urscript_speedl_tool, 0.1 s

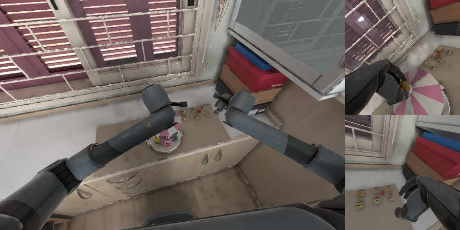R 233 546 487, -28 95 14, 44 0 90, 34, tips 16 22 124, 26 72 125, 6 72 124, -13 40 66. L -42 487 408, 1 100 0, 10 0 -100, 20, tips 16 -29 123, 25 -66 124, 6 -64 124, -13 -42 57. Base. Camera 731, 0 78 63, 100 0 0

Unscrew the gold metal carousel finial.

speedl(in_tool([0.000, 0.000, 0.000, 0.00, 0.00, 0.00]), a=5) # right
rq_move(164) # right
set_thumb([0.000, 0.000, 0.000]) # right
set_index([0.000, 0.000, 0.000]) # right
set_middle([0.000, 0.000, 0.000]) # right
set_ring([0.000, 0.000, 0.000]) # right
speedl(in_tool([0.003, 0.005, -0.001, 0.01, -0.02, -1.00]), a=5) # left
rq_move(242) # left
set_thumb([-0.006, 0.040, 0.016]) # left
set_index([0.009, -0.030, 0.010]) # left
set_middle([0.000, 0.000, 0.000]) # left
set_ring([-0.002, -0.008, -0.012]) # left
set_base([0.000, 0.000, 0.00])
